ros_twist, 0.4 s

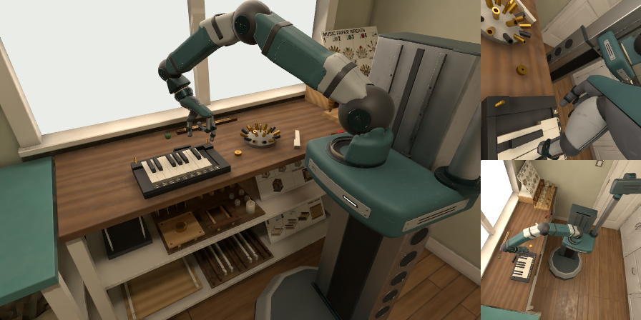R 333 -430 118, 15 13 -98, -74 67 -3, 46, tips 15 5 124, 15 88 125, 6 44 74. Base. Camera 542 434 574, -32 -78 -54, -92 38 0

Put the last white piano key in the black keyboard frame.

twist: {linear: {x: -0.160, y: 0.007, z: 0.036}, angular: {x: -0.18, y: -0.75, z: 0.59}}
gripper: {position: 0.046}
thumb: {thumb_x: 0.000, thumb_y: 0.000, thumb_z: 0.000}
index: {index_x: 0.000, index_y: 0.000, index_z: 0.000}
middle: {middle_x: 0.000, middle_y: 0.000, middle_z: 0.000}
cmd_vel: {linear: {x: 0.000, y: 0.000}, angular: {z: 0.000}}
